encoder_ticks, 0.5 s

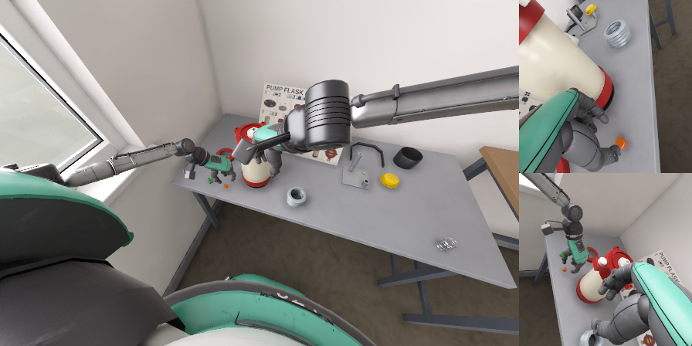R joints 118 22 -109 122 67 -48 68, 362 103 1029, 2 3 -100, 68 73 4, 34, tips 15 22 124, 24 71 125, 6 71 125, -10 40 66, -22 39 59. L joints 33 63 -53 84 103 -44 -64, 453 308 758, 0 -1 -100, -50 86 -1, 21, tips 15 -21 124, 15 -72 125, 6 -43 75, -10 -40 66, -21 -39 60. Torso joints 296. Base. Head 19 48. Camera 106 26 1344, 58 22 -79, 32 -95 -2
3395,2294,807,3438,2806,1499,2821,34,15,22,124,24,71,125,6,71,125,-10,40,66,-22,39,59,2421,2762,1439,3005,3219,1544,1325,21,15,-21,124,15,-72,125,6,-43,75,-10,-40,66,-21,-39,60,296,0,0,2048,2263,2595

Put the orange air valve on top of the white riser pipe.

3395,2294,807,3438,2806,1499,2821,34,15,22,124,24,71,125,6,71,125,-10,40,66,-22,39,59,2399,2708,1448,2917,3241,1549,1245,11,15,-30,123,16,-65,124,6,-43,72,-10,-40,64,-21,-39,57,296,0,0,2048,2263,2595
